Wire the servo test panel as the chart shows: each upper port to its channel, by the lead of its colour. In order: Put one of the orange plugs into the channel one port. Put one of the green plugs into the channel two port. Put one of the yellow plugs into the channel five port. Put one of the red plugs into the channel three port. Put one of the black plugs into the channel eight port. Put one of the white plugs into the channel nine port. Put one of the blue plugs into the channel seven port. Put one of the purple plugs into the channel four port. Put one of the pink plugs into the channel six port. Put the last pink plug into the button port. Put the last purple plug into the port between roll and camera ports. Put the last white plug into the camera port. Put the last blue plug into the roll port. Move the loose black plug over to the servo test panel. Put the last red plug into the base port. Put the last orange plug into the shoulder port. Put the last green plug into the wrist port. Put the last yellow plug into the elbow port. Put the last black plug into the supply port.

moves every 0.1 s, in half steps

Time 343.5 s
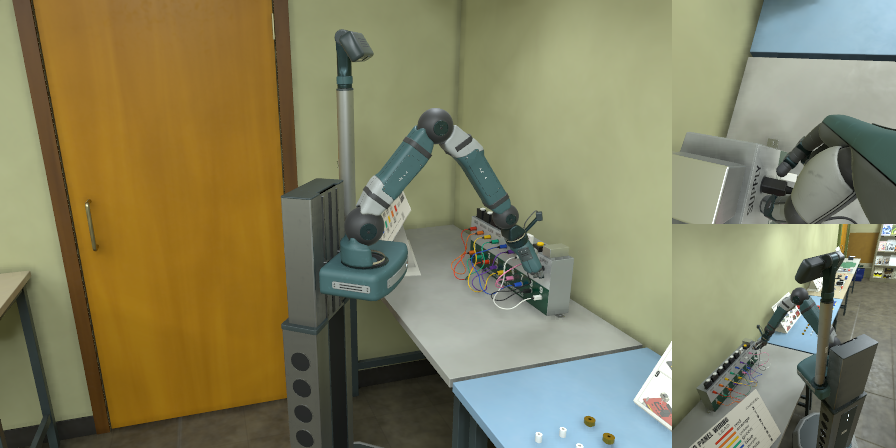C517 R657665646551557564511570429015t515526624i515568625m507544567e569548624

R483490485500502500500m499501504
R468478474500506500500t500494500i500507500m500499505
R455466458500508500500t500495500m500499504
R448456446500510498500t500492500i500508500m500499503
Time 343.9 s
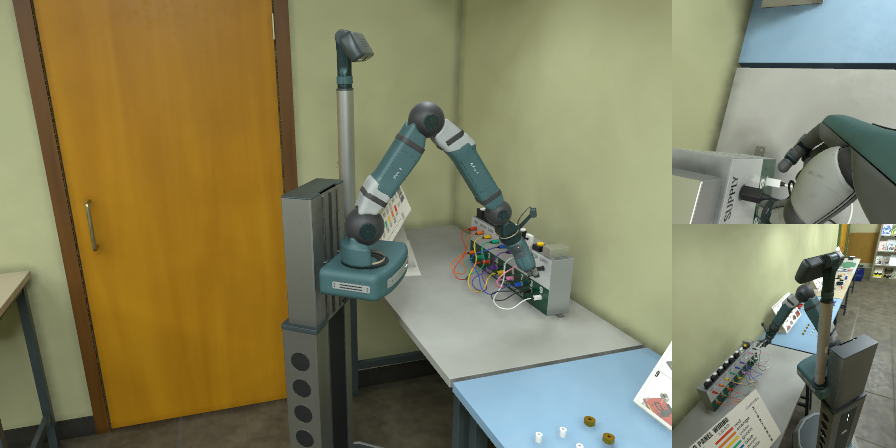C517 R649659638555557561508570429024t515520624i515574625m506543573e562544622

R450450439501512496500t500493500i500506500
R454446434501514496500t500492500i500507500
R455444434501514496500t500495500
R457442431501516494500
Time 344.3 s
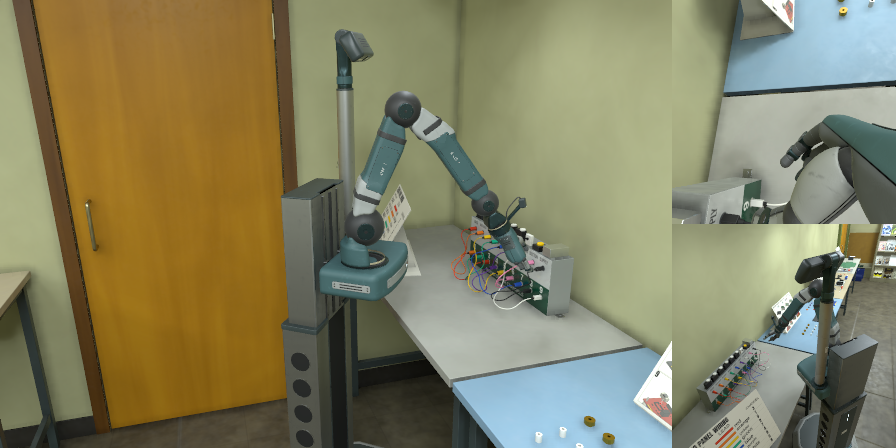C517 R639647625563554555503570429035t515512624i515581625m506543574e546536617

R457442431499516494500
R457444433499516496500
R462448436500516498500
R468454443500516498500
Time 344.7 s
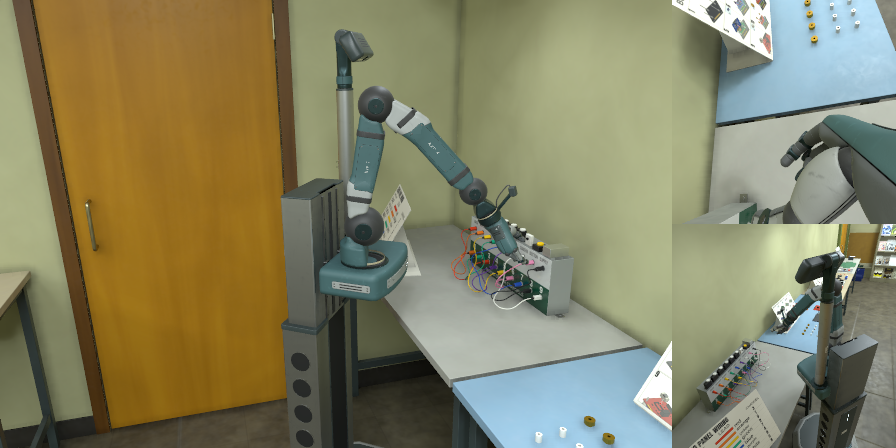C517 R631635611571552547497570428036t515512624i515582625m506543574e528532615

R475464456500512498500
R484476471500508500500
R493490485
hold
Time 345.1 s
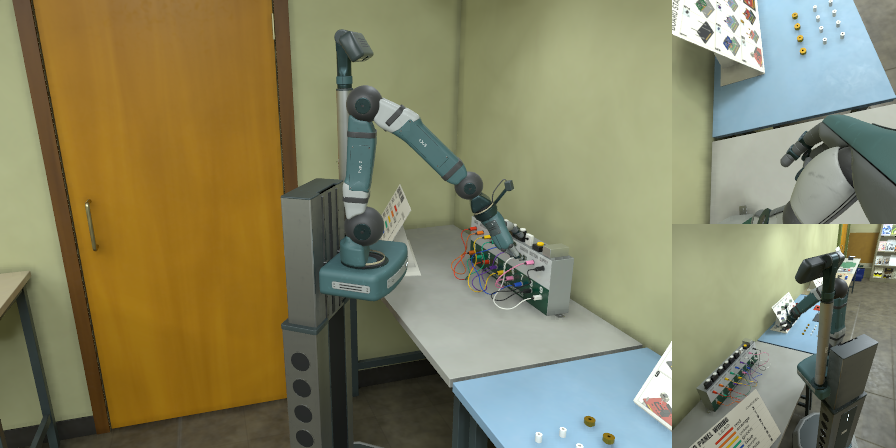C517 R628631606574552544493570429036t515512624i515582625m506543574e520531615

R501500496
hold
hold
R500500500
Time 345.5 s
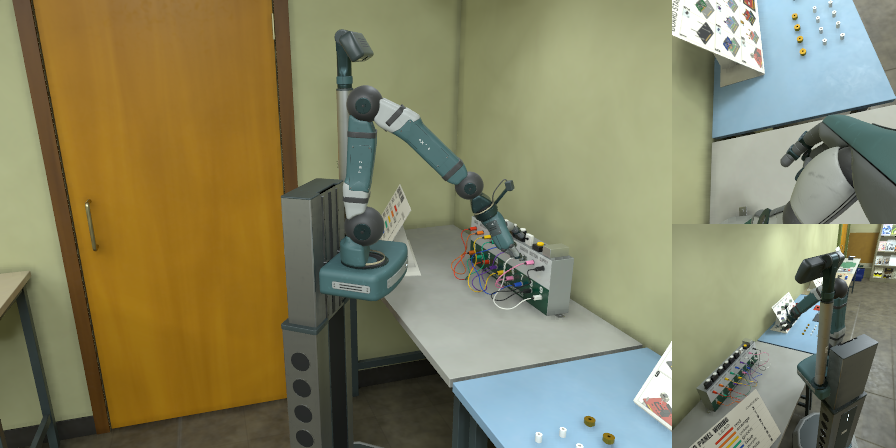C517 R628631605574552544493570429036t515512624i515582625m506543574e520531615

hold
hold
hold
hold
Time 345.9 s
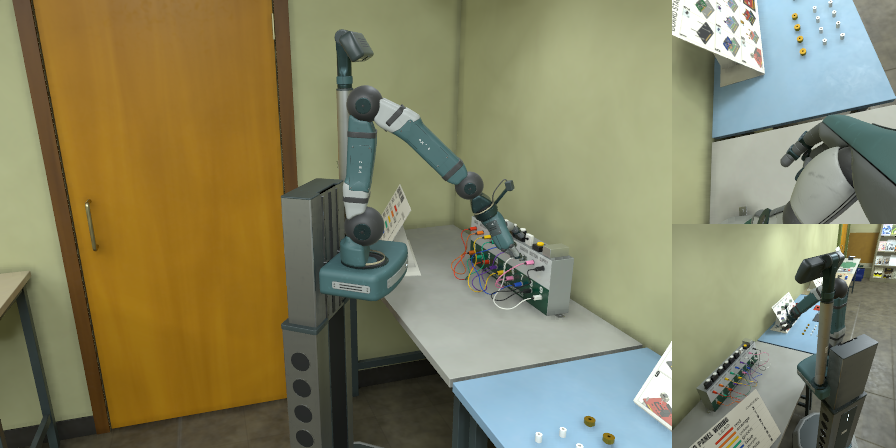C517 R628631605574552544493570429036t515512624i515582625m506543574e520531615

hold
hold
hold
hold
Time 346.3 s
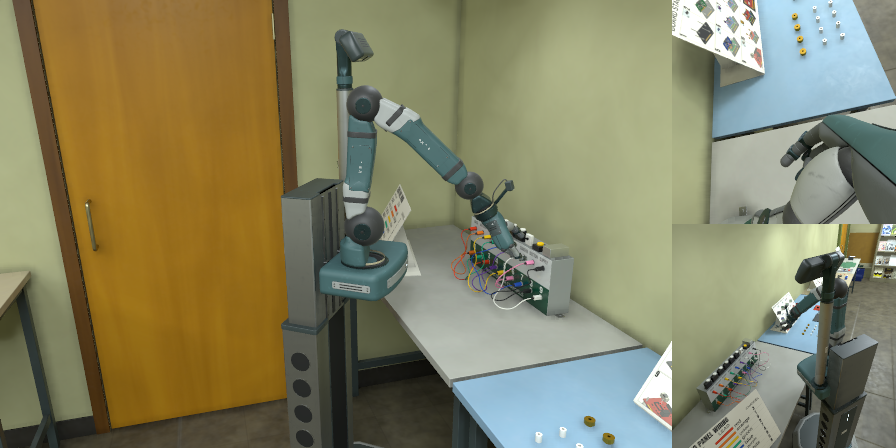C517 R628631605574552544493570429036t515512624i515582625m506543574e520531615

done
